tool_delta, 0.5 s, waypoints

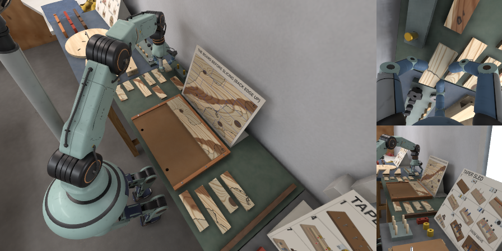R -138 659 820, 5 100 2, -88 5 -46, 42, tips 0 -32 133, 22 15 131, -22 16 132. Base. Camera 693, 0 84 54, 100 0 0

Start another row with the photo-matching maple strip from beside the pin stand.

R567530481500504554485t500506497i499496499m502495498 B500500500
